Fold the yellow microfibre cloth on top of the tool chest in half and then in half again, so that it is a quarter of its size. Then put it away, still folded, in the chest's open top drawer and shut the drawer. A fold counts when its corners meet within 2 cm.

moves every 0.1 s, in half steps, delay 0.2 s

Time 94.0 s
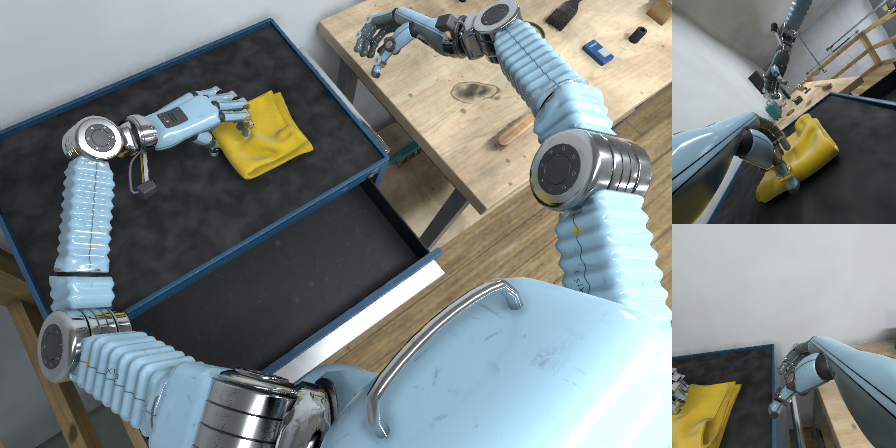C566 R530654404441573465466517593054t516554628i525624627m506624627r489625623l472628606e580602313 L462679372519597515424524440055t516447628i525375627m507375627r489375622l472372606e427661273

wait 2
R486502490505498496500t500494500i500506500m500506500r500506500l500505500e505478496 Le498500501
R468506478510496491500e501454491
R449508463516494483500l500504500e493434483
R439510452520492477500 L499500498
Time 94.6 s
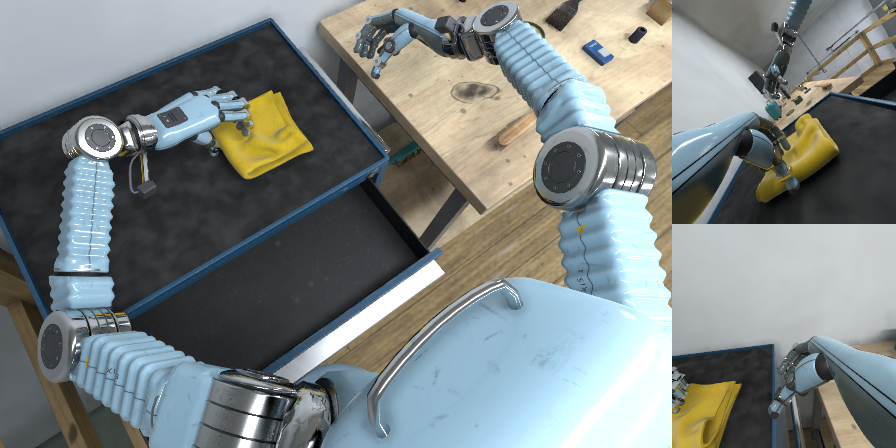C566 R529655403442574466466516593057t516552628i525626627m506626628r489627623l472630606e581600312 L462679372519597515424524440055t516447628i525375627m507375627r489375622l472372606e426661273

R434514447522490476500
R432514450524490476500
R434514449522490476500
R434514449522490476500
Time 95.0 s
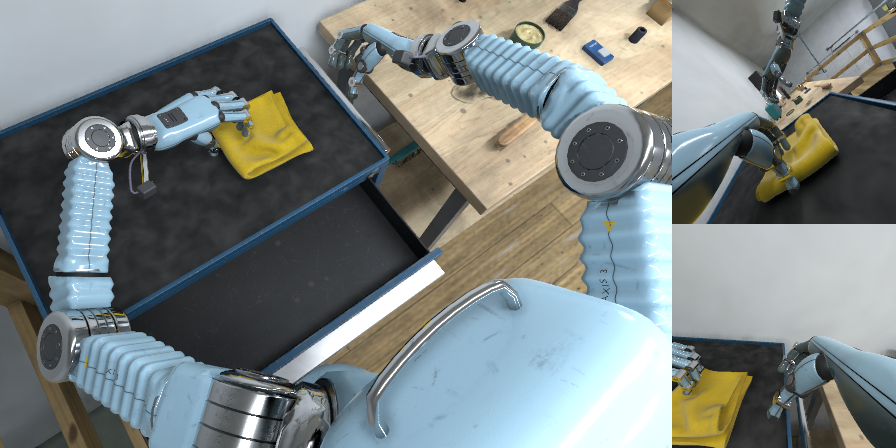C566 R516658394456586475463507592066t516548628i525630627m506630627r489631623l472634606e578586309 L462679372519597515424524440055t516447628i525375627m507375627r489375622l472372606e426661273

R437516452522490476500
R443520457520492477500
R449536463516494483500e475512499
R455552468511494488500e497542518
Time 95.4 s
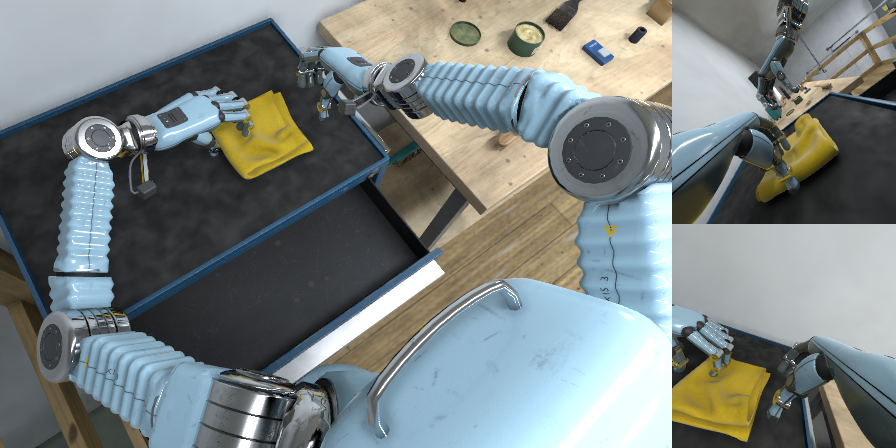C566 R503662384474596489457498590066t516548628i525630627m506630627r489631623l472634606e570580305 L462679372519597515424524440055t516447628i525375627m507375627r489375622l472372606e426661273

R470560478e505556524
R481556487501498498500e513560523
R489544493502498499500e517554520
R495530497502500499500e515542514
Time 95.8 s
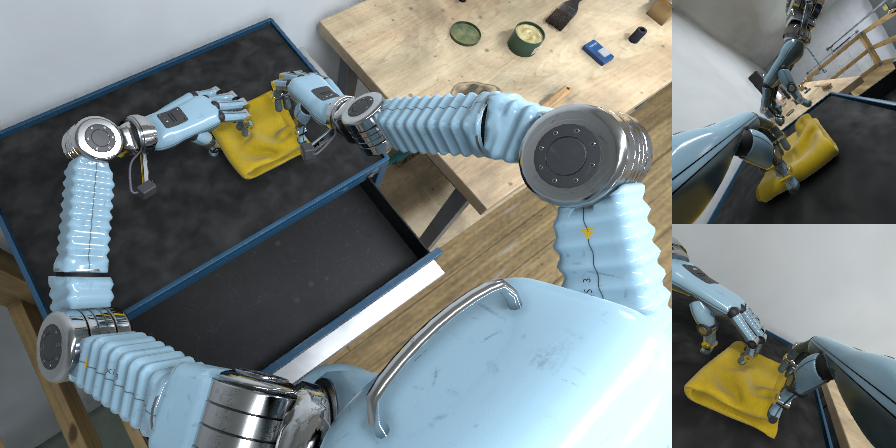C566 R493672378484599497453495588066t516548628i525630627m506630627r489631623l472634606e567586307 L462679372519597515424524440055t516447628i525375627m507375627r489375622l472372606e426661273

R498514499
hold
hold
R502500499
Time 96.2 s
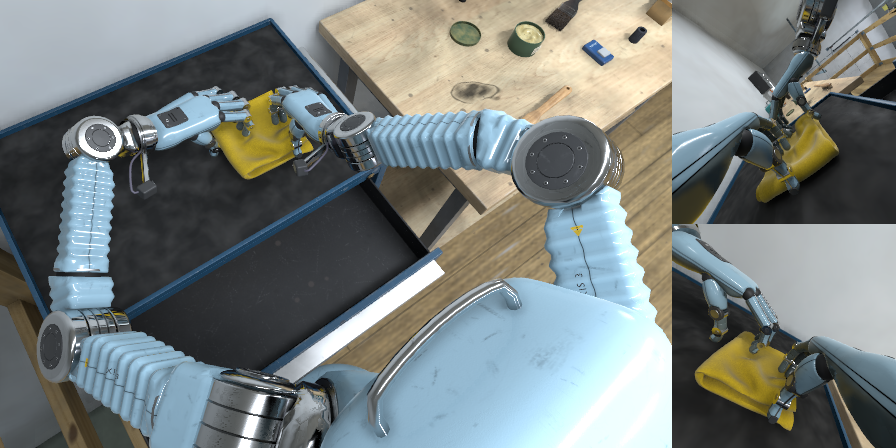C566 R491680377485599498453495588066t516548628i525630627m506630627r489631623l472634606e569595310 L462679372519597515424524440055t516447628i525375627m507375627r489375622l472372606e426661273

hold
R502500499
R501502498
R501504498
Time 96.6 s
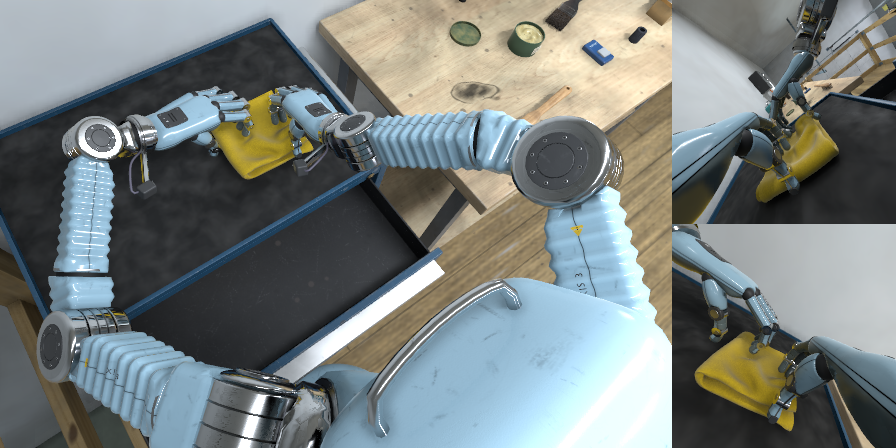C566 R491680377485599498453495588066t516548628i525630627m506630627r489631623l472634606e569595311 L462679372519597515424524440055t516447628i525375627m507375627r489375622l472372606e426661273

R501506498t500505500i500495500m500495500r500495500l500495500
R500504500
R499500502t500505500i500499500m500498500r500494500l500494500
R497498505t500507500i500496500m500498500r500494500l500495500
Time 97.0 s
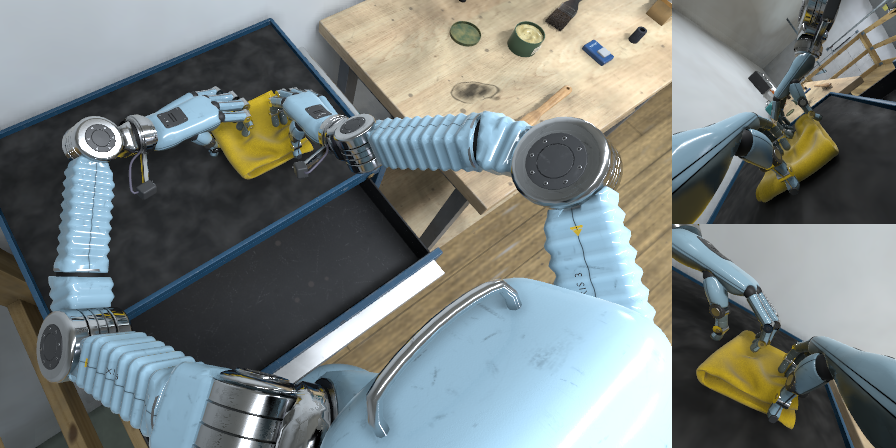C566 R492681377485599498453495588061t516550628i525627627m506628627r489628623l472631606e570596311 L462679372519597515424524440055t516447628i525375627m507375627r489375622l472372606e426661273

R496498507t500515500i499489500m500494500r500495500l500495500
R496498507t501523498i499483499m500491499r500496500
R496496507t501521497i499485499m500490499r500495500l500495500
R496496507t501522494i499483497m500485498r500487500l500487500
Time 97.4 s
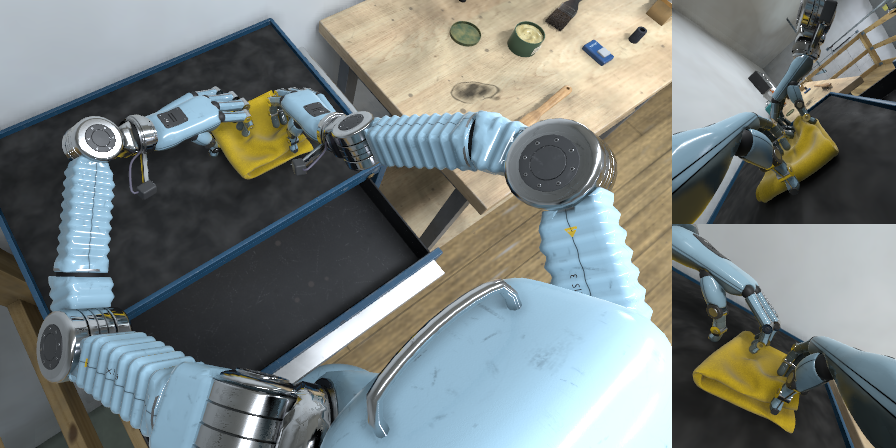C566 R491681378485599498453495588042t516562628i524619627m506622627r489621623l472624606e568596311 L462679372519597515424524440055t516447628i525375627m507375627r489375622l472372606e426661273

R496496507t501516495i500486498m500486499r500487500l500487500
R498498507t501512496i500490498m500489499r500489500l500489500
R497496505t501509497i500491499m500493500r500493500l500493500
R499498502t501508493r500495500l500495500
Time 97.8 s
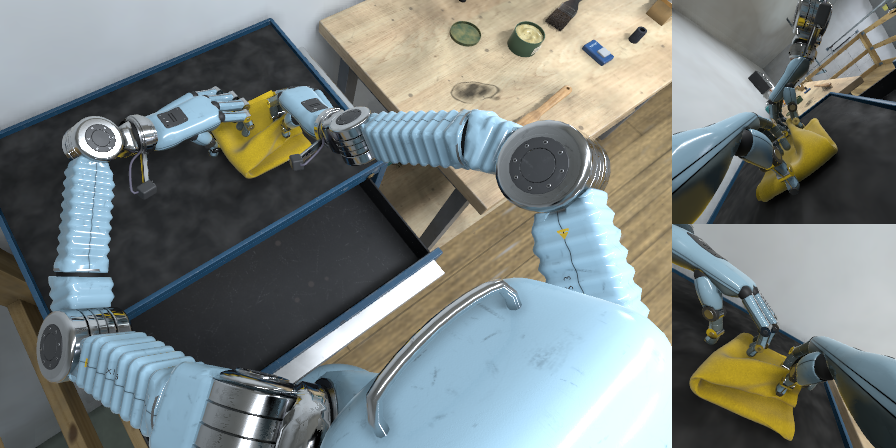C566 R490680380485599498453495588003t517584623i524602625m506605626r489608623l472611606e566596310 L462679372519597515424524440055t516447628i525375627m507375627r489375622l472372606e426661273

Ri499491499m500496500
Rt501513493i498487498m500492499r500493500l500494500
Rt501513495
hold
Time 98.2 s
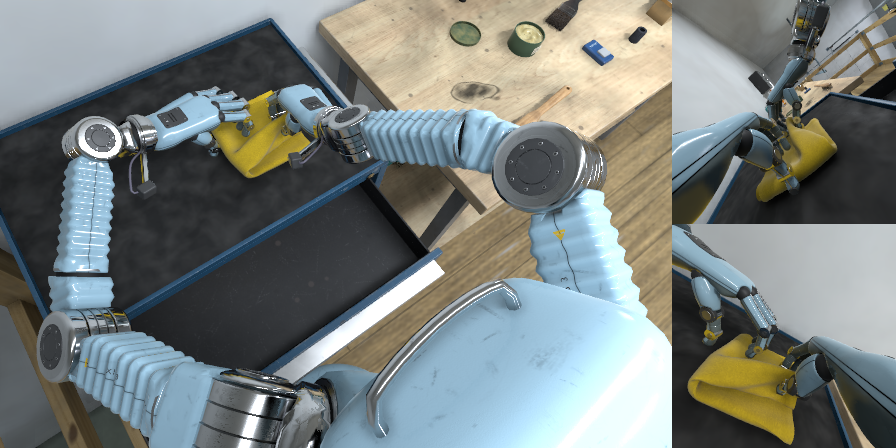C566 R489680381485599498453495588000t517584622i524600625m506601626r489602623l472605606e565596310 L462679372519597515424524440055t516447628i525375627m507375627r489375622l472372606e426661273

hold
Ri499487496
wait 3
R502486501
R507476504
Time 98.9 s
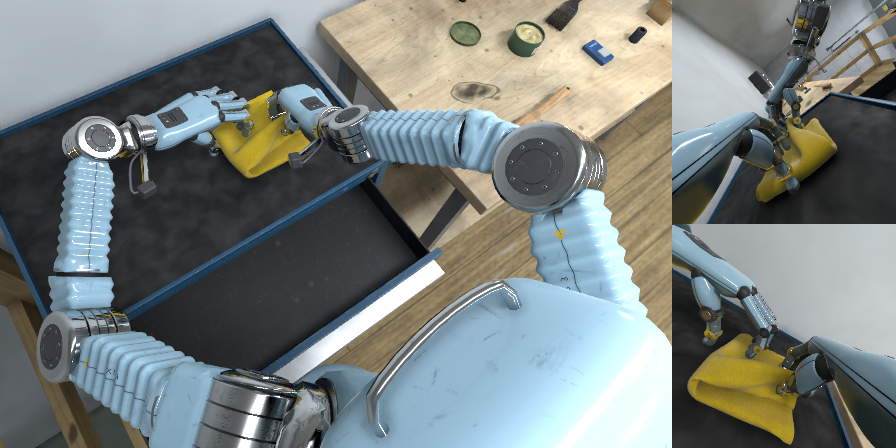C566 R489680381485599498453495588000t517585624i525600627m507601627r489597623l472600606e565596310 L462679372519597515424524440055t516447628i525375627m507375627r489375622l472372606e426661273

R518480511
R524490516
R521502514
R512512507
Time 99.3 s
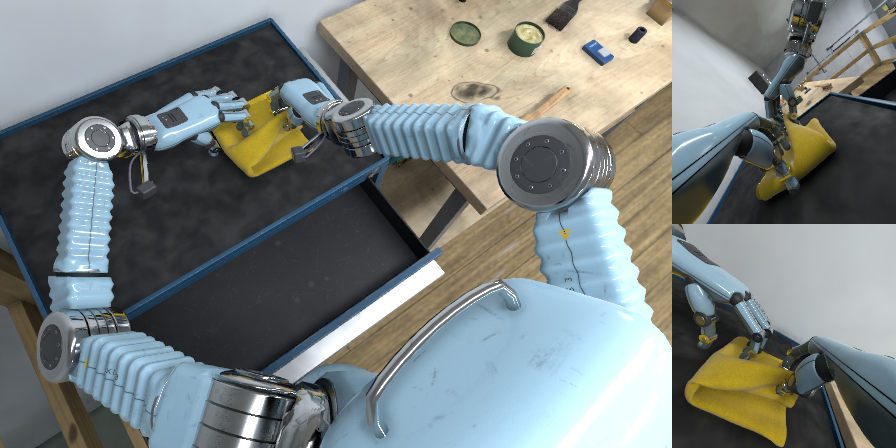C566 R491677382485599498453495588000t517585624i525600627m507601627r489597623l472600606e565593309 L462679372519597515424524440055t516447628i525375627m507375627r489375622l472372606e426661273

R505510503
hold
hold
hold
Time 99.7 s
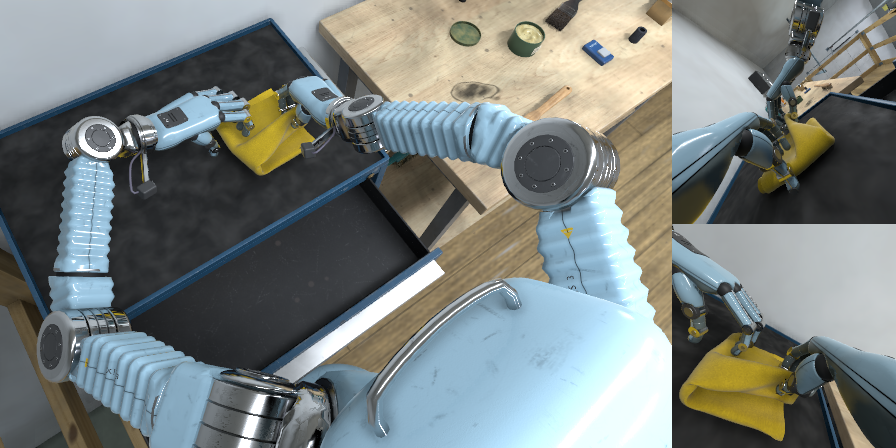C566 R494678384485599498453495588000t517585624i525600627m507601627r489597623l472600606e567595310 L462679372519597515424524440055t516447628i525375627m507375627r489375622l472372606e426661273

R501506502
R497512505
R494512508
R491506513
R491502513
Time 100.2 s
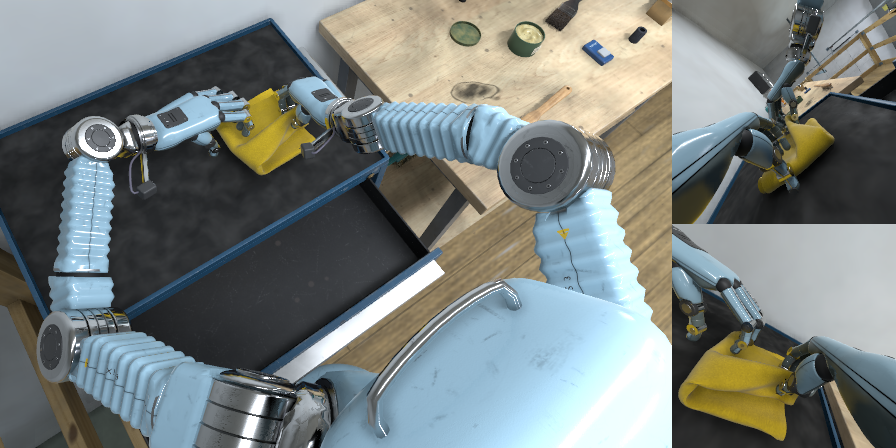C566 R494680385485599498453495588000t517585624i525600627m507601627r489597623l472600606e566596310 L462679372519597515424524440055t516447628i525375627m507375627r489375622l472372606e426661273

R492500509e485508498
Re498506501
R501500502
hold
